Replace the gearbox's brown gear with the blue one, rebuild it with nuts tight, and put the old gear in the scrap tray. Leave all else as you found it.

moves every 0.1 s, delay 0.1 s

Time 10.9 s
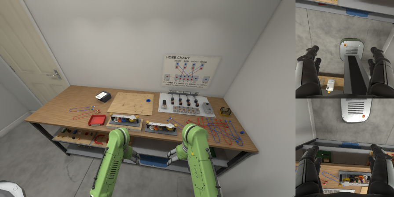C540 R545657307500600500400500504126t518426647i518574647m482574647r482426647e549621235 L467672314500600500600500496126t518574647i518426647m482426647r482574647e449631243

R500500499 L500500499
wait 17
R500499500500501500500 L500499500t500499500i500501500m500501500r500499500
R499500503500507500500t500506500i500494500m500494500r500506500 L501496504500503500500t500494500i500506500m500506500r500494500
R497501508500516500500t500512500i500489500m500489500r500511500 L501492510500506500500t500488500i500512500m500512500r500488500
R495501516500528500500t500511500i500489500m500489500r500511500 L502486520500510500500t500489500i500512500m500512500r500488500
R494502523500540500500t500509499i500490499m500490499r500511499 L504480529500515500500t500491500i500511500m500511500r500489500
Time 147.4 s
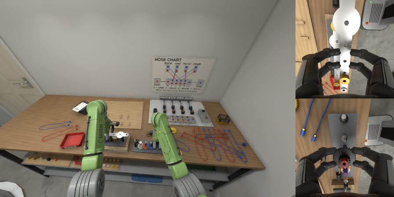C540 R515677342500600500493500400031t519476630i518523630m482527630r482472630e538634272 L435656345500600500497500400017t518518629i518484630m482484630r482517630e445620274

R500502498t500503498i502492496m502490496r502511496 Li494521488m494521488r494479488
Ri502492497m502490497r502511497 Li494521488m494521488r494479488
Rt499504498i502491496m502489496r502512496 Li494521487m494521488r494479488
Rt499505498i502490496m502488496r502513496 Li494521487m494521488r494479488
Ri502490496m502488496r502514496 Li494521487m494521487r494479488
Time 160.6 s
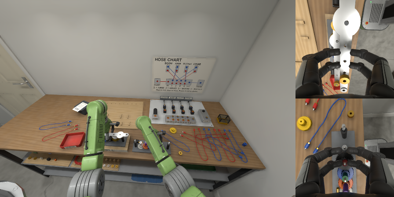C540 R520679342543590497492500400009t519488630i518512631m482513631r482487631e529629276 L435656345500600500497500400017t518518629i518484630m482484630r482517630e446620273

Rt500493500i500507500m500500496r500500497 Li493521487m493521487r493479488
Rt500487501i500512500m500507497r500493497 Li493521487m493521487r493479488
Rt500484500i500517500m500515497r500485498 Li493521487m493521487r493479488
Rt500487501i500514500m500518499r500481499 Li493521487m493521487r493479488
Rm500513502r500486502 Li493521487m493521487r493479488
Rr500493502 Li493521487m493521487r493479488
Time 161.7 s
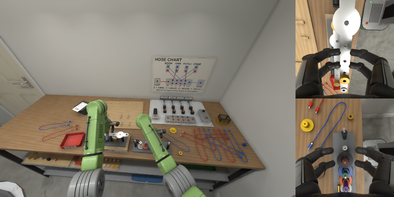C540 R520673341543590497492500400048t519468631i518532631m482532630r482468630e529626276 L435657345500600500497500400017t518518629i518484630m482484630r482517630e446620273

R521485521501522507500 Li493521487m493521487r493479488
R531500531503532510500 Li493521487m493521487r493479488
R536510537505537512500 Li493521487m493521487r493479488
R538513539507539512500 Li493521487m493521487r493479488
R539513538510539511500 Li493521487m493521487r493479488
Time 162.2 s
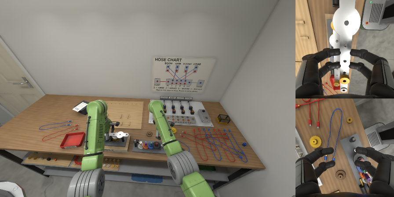C540 R531667354527595485451500413048t519468631i518532631m482532631r482468630e535620290 L435657345500600500497500400017t518518629i518484630m482484630r482517630e446621273

R538514537512539510500 Li493521487m493521487r493479488
R536514535513539508500 Li493521487m493521487r493479488
R532518531513535506500 Li493521487m493521487r493479488
R525524525511528504500 Li493521487m493521487r493479488
R514525515508517502500 Li493521487m493521487r493479488
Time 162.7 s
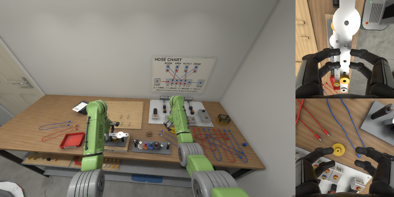C540 R550676374502600493406500467048t519468631i518532631m482532631r482468630e549626302 L435656345500600500497500400017t518518629i518484630m482484630r482517630e445620273

R505521505 Li493521487m493521487r493479488
R500512500 Li493521487m493521487r493479488
R499504498 Li493521487m493521487r493479488
R499500498 Li493521487m493521487r493479488
Li493521487m493521487r493479488
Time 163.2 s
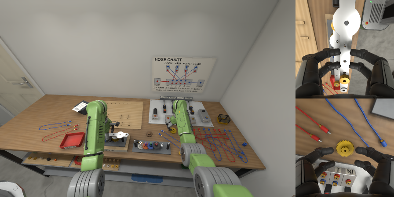C540 R554685379500600500402500482048t519468631i518532631m482532631r482468630e551627302 L435656345500600500497500400017t518518629i518484630m482484630r482517630e446620273

Li493521487m493521487r493479488
Li493521487m493521487r493479488
R500501499 Li493521487m493521487r493479488
R500506499 Li493521487m493521487r493479488
R500512499 Li493521487m493521487r493479488
R499519498 Li493521487m493521487r493479488
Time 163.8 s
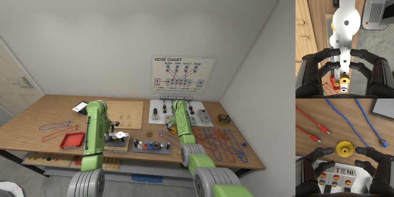C540 R554687379500600500402500482048t519468631i518532631m482532631r482468630e551627301 L435656345500600500497500400017t518518629i518484630m482484630r482517630e446620273

R499522498 Li493521487m493521487r493479488
R500517499 Li493521487m493521487r493479488
R501510499 Li493521487m493521487r493479488
Li493521487m493521487r493479488
R500500498 Li493521487m493521487r493479488
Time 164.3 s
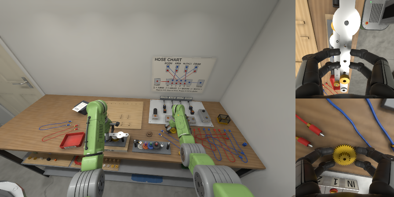C540 R554696379500600500402500482048t519468631i518532631m482532631r482468630e551627302 L435656345500600500497500400017t518518629i518484630m482484630r482517630e446620273

Li493521487m493521487r493479488
Li493521487m493521487r493479488
Rt500503500i500496500m500496500r500504500 Li493521487m493521487r493479488
Rt500504500i500495500m500495500r500505500 Li493521487m493521487r493479488
Ri500495500m500495500r500505500 Li493521487m493521487r493479488
Rt500501500i500499500m500499500r500505500 Li493521487m493521487r493479488
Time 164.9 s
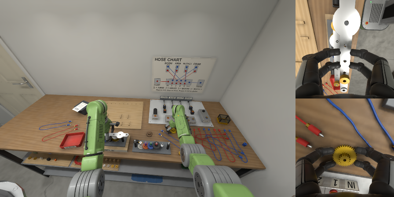C540 R553697379500600500402500482044t519470631i518529631m482529631r482470630e551628301 L435656345500600500497500400017t518518629i518484630m482484630r482517630e446620273

Rt500503499i500496498m500496498r500504499 Li493521487m493521487r493479488
Rt500507498i500491497m500491497r500508497 Li493521487m493521487r493479488
Rt500510496i500486494m500486494r500512494 Li493521487m493521487r493479488
Rr500512495 Li493521487m493521487r493479488
Rm500487495 Li493521487m493521487r493479488
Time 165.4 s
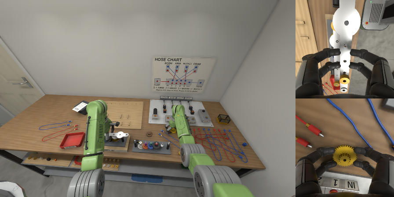C540 R553696379500600500402500482041t519471631i518528630m482528630r482472630e551628301 L435656345500600500497500400017t518518629i518484630m482484630r482517630e446620273

Li493521487m493521487r493479488
Li493521487m493521487r493479488
Li493521487m493521487r493479488
Li493521487m493521487r493479488
R500497498 Li493521487m493521487r493479488
R500490498 Li493521487m493521487r493479488
R501481499 Li493521487m493521487r493479488
R500470499 Li493521487m493521487r493479488
R498462496500498500500 Li493521487m493521487r493479488
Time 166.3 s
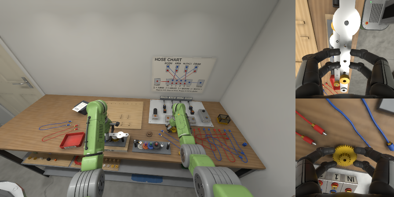C540 R554691379500600500402500482041t519472631i518528630m482528630r482472630e551628301 L435656345500600500497500400017t518518629i518484630m482484630r482517630e446620273

R493460489500491500500 Li493521487m493521487r493479488
R487466480499482500500 Li493521487m493521487r493479488
R478476470499471499500 Li493521487m493521487r493479488
R471483461499463499500 Li493521487m493521487r493479488
R469487457498459500500 Li493521487m493521487r493479488
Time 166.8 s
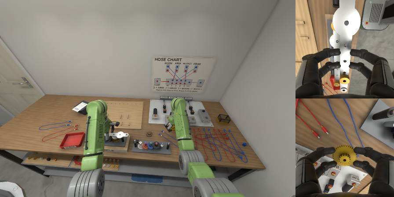C540 R546674369500600501413501450041t519472631i518528630m482528630r482472630e548632295 L435656345500600500497500400017t518518629i518484630m482484630r482517630e445620273

R469488458498458500500 Li493521487m493521487r493479488
R469490458499459500500 Li493521487m493521487r493479488
R470494459499461500500 Li493521487m493521487r493479488
R474502463498464500500 Li493521487m493521487r493479488
R478510470498470500500 Li493521487m493521487r493479488
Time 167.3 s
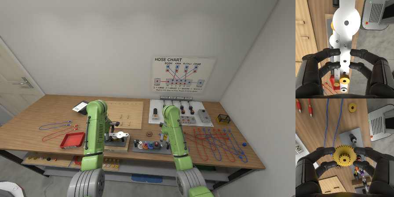C540 R530669347500600501471501404041t519472631i518528630m482528630r482472630e542635278 L435656345500600500497500400017t518518629i518484630m482484630r482517630e446620273

R487514483499483500500 Li493521487m493521487r493479488
R495514493499494500500 Li493521487m493521487r493479488
R500509498 Li493521487m493521487r493479488
Li493521487m493521487r493479488
Li493521487m493521487r493479488
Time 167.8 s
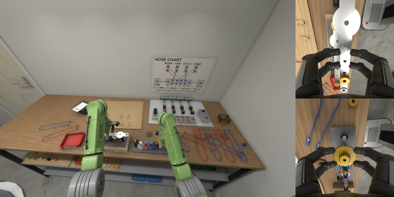C540 R525675341500600500492500400041t519472631i518528630m482528630r482472630e541638270 L435657345500600500497500400017t518518629i518484630m482484630r482517630e446620273

Li493521487m493521487r493479488
R500499498 Li493521487m493521487r493479488
R500502498 Li493521487m493521487r493479488
R500504498 Li493521487m493521487r493479488
R501505499 Li493521487m493521487r493479488
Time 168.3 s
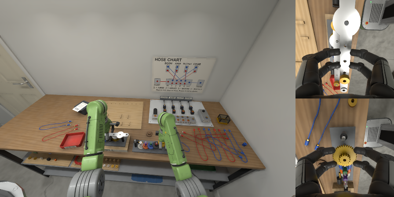C540 R525676341500600500492500400041t519472631i518528630m482528630r482472630e541639270 L435656345500600500497500400017t518518629i518484630m482484630r482517630e446620273

R501504499 Li493521487m493521487r493479488
R501502499 Li493521487m493521487r493479488
Re500498498 Li493521487m493521487r493479488
Li493521487m493521487r493479488
Li493521487m493521487r493479488
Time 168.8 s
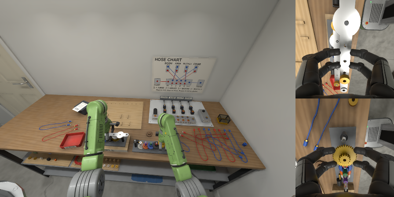C540 R525677341500600500492500400041t519472631i518528630m482528630r482472630e541640270 L435656345500600500497500400017t518518629i518484630m482484630r482517630e446620273

R500501499 Li493521487m493521487r493479488
R500507499 Li493521487m493521487r493479488
R500512499 Li493521487m493521487r493479488
R500513499 Li493521487m493521487r493479488
R500510499 Li493521487m493521487r493479488
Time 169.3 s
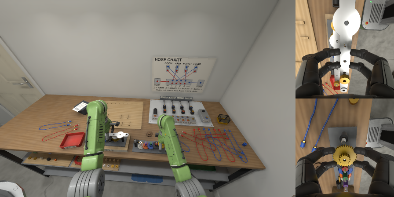C540 R525681341500600500492500400041t519472631i518528630m482528630r482472630e541641270 L435656345500600500497500400017t518518629i518484630m482484630r482517630e446620273

R501505498 Li493521487m493521487r493479488
Li493521487m493521487r493479488
Li493521487m493521487r493479488
Li493521487m493521487r493479488
Rt499507497i500491497m500491497r500509497 L502499498i493521487m493521487r493479488
Rt500502499i500497499m500497499r500503499 L505499498i493521487m493521487r493479488
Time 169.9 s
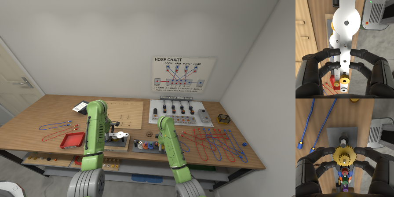C540 R525683341500600500492500400041t519472631i518528630m482528630r482472630e542642269 L435657345500600500497500400017t518518629i518484630m482484630r482517630e446620273

R500498499t500499500i500501500m500501500r500499500 L511500497i493521487m493521487r493479488
R500491499t500499500i500502500r500498500 L521503495i493521487m493521487r493479488
R501482499t500498500i500503500m500502500r500498500 L530505493i493521487m493521487r493479488
R501470499t500497500i500503500m500503500r500497500 L539507491500501500500i493521487m493521487r493479488
R504464497500496500500i500502500 L545508491i493521487m493521487r493479488
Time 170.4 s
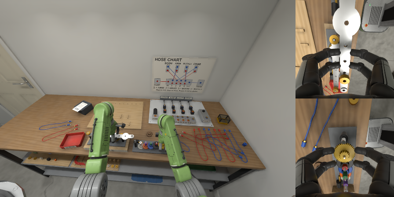C540 R525678341500600500492500400045t519470631i518530630m482529630r482470630e542641269 L446659343499600500497500400017t518518629i518484630m482484630r482517630e448623271

R515470493500483500500t500499500 L547509491501501499500i493521487m493521487r493479488
R528481489500469500500 L547509490501501499500i493521487m493521487r493479488
R539494484499457500500 L547508490i493521487m493521487r493479488
R546506482499449500500 L547508490500501499500i493521487m493521487r493479488
R547515482500445500500 L547509491i493521487m493521487r493479488
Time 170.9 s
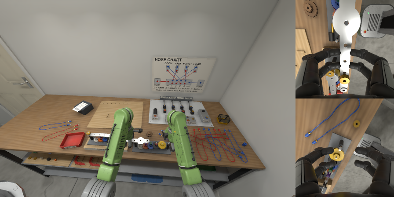C540 R538668336500600500544500410048t519468631i518532630m482532630r482468630e545631265 L472664338500600501495501400017t518518629i518484630m482484630r482517630e455629268

R544520483500445499500t499500500 L547509491i493521487m493521487r493479488
R539522484500449499500 L546508491501501499500i493521487m493521487r493479488
R532521486500456499500 L544508491i493521487m493521487r493479488
R522515490501469499500 L538507492500501499500i493521487m493521487r493479488
R513509494501481500500 L531505494i493521487m493521487r493479488
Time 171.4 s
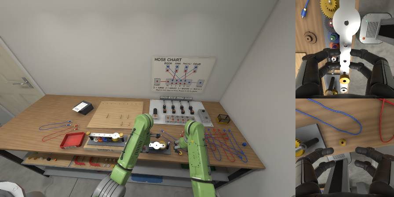C540 R559679328500600500598500481048t518468631i518532630m482532630r482468630e550632253 L496670334500600502494501400017t518518629i518484630m482484630r482517630e462635269

R506504496500491500500 L521503495i493521487m493521487r493479488
L512501496i493521487m493521487r493479488
Li493521487m493521487r493479488
Li493521487m493521487r493479488
Li493521487m493521487r493479488
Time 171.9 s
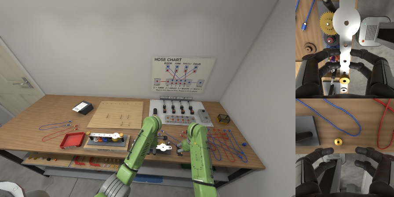C540 R562680326499600500600501493048t518468631i518532630m482532630r482468630e550632252 L505671332500600501494501400017t518518629i518484630m482484630r482517630e466636270

Li493521487m493521487r493479488
Li493521487m493521487r493479488
Li493521487m493521487r493479488
R499499500 L499499500i493521487m493521487r493479488
Li493521487m493521487r493479488
Li493521487m493521487r493479488
Li493521487m493521487r493479488
Li493521487m493521487r493479488
Li493521487m493521487r493479488
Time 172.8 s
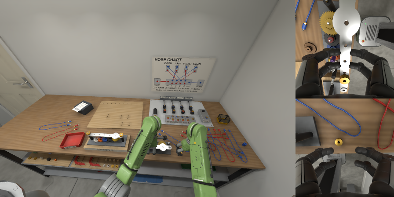C540 R562680327499600500600501492048t518468631i518532630m482532630r482468630e550632252 L505671332501600501494501400017t518518629i518484630m482484630r482517630e466637271

L500499502i493521487m493521487r493479488
L500499507i493521487m493521487r493479488
L500499514i493521487m493521487r493479488
L501500521i493521487m493521487r493479488
L501501521501501500500i493521487m493521487r493479488
R499500499 L501502515501501500500i493521487m493521487r493479488
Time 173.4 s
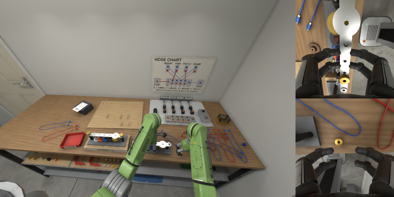C540 R562680327500600500600500492048t518468631i518532630m482532630r482468630e550632252 L505672339500600501494501400017t518518629i518484630m482484630r482517630e468636276

L500503507i493521487m493521487r493479488
L499503501i493521487m493521487r493479488
L499502499i493521487m493521487r493479488
Li493521487m493521487r493479488
Li493521487m493521487r493479488
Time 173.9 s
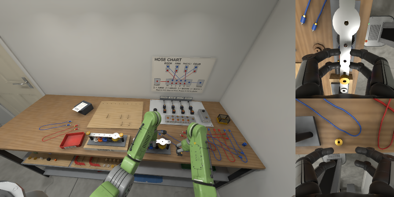C540 R561680327499600500600501492048t518468631i518532630m482532630r482468630e550632252 L505674343500600502493502400017t518518629i518484630m482484630r482517630e469636279

Li493521487m493521487r493479488
Li493521487m493521487r493479488
Li493521487m493521488r493479488
L499501498i493521487m493521488r493479488
L499505498i493521487m493521487r493479488
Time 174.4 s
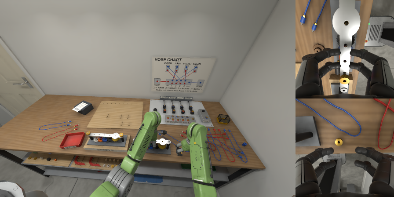C540 R561680327499600500600501492048t518468631i518532630m482532630r482468630e550632252 L506674343500600502493502400017t518518629i518484630m482484630r482517630e469636279

L499507499i493521487m493521487r493479488
L500506499499500500500i493521487m493521487r493479488
L499505499i493521487m493521488r493479488
L499504499i493521487m493521488r493479488
Li493521487m493521488r493479488e498497498
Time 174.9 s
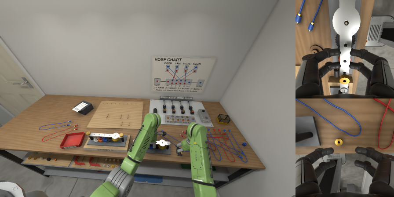C540 R561680327499600500600501492048t518468631i518532630m482532630r482468630e550632252 L505678343500600501493501400017t518518629i518484630m482484630r482517630e469638278

L499500499i493521487m493521487r493479488
L499499499i493521487m493521487r493479488
Li493521487m493521488r493479488
Li493521487m493521488r493479488
Li493521487m493521488r493479488
L500501499i493521487m493521488r493479488
L500503499i493521487m493521488r493479488
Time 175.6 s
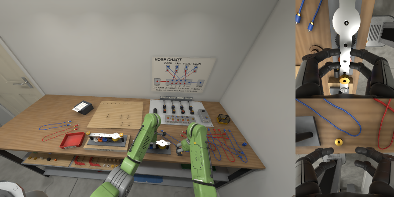C540 R561680327499600500600501492048t518468631i518532630m482532630r482468630e550632252 L505678343500600501493501400017t518518629i518484630m482484630r482517630e469638278

L499502499i493521487m493521488r493479488
L499500499i493521487m493521488r493479488
Li493521487m493521488r493479488
Li493521487m493521488r493479489
Lt501488493i495521488m495520488r495479489
R497498500t500504500i500495500m500495500r500505500 Lt500494497i497511496m497510496r497490496
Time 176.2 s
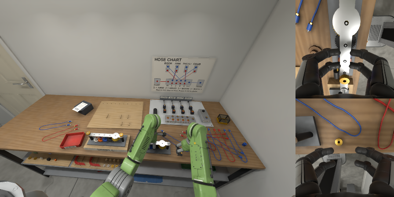C540 R561680327499600500600501492048t518468631i518532630m482532630r482468630e550632252 L505679343500600501493501400017t518517629i518484630m482484630r482517630e469638278

R493497500 Lt499500500i500501500m500501500r500499500
R489502500 Lt499501500i500499500m500499500r500501500
R487510500t500502499 Lt500501500m500499500
R490512500t500505498i500495498m500495498r500505498 L499497499t500502499i500499499m500499499r500501499
R495511499t500501500i500498500m500498500r500502500 L499491499t500503500i500498500m500498500r500502500
